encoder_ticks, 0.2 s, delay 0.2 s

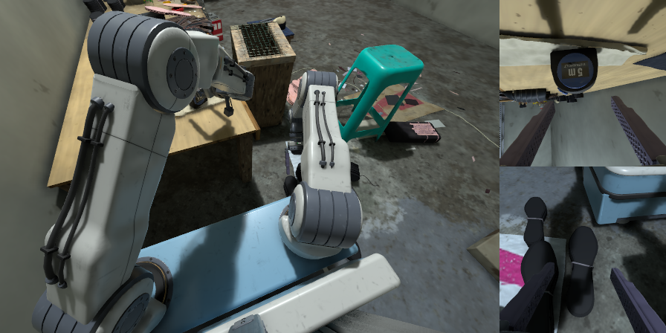R joints 28 80 72 -10 74 -7, 551 -378 189, -70 18 -69, 25 97 0, 80. L joints -43 44 88 -83 61 127, 836 -45 511, 80 44 -41, -48 88 0, 80. Torso joints 172. Camera 225 -24 899, 50 -18 -84, -34 -94 0
2370,2954,2866,1932,2891,1971,80,1559,2554,3051,1103,2741,3492,80,172

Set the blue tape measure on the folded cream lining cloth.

2370,2953,2866,1932,2890,1971,80,1573,2404,3166,1115,2737,3451,80,172
